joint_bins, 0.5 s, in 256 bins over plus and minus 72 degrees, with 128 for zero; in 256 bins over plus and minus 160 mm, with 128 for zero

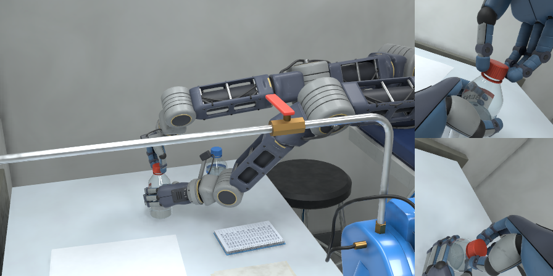R joints -30 83 -70 37 33 72 77, 894 -78 139, 0 -1 -100, 28 -96 1, 24, tips 7 20 104, 16 56 106, 4 57 106, -11 49 102. L joints 9 80 32 76 146 37 -116, 898 -96 63, 31 -89 -33, -94 -33 -1, 34, tips 13 -16 103, 18 -62 104, 4 -64 105, -9 -69 102. Torso joints 580. Camera 1086 1294 787, -21 -90 -38, -97 24 -2

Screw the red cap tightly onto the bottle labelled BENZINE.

127 127 128 131 128 125 125 158 132 118 128 130 139 128 128 139 127 128 142 128 128 127 128 128 128 128 128 62 128 128 128 128 128 128 128 128 128 128 128 128 128
